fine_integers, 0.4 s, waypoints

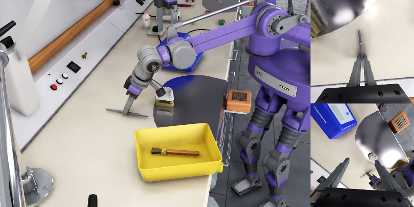R 537 -140 241, 0 0 -100, 0 100 0, 80. L 753 -73 16, 28 -32 -91, 75 66 0, 8. Camera 1113 800 682, -40 -72 -56, -86 50 -3
53658,-13964,24086,-11,31412,0,8000,75325,-7300,1577,11283,24907,-2526,766

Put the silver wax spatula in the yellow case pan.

53656,-13958,24086,-12,31412,0,8000,74994,-2828,8502,9245,25644,-2086,0
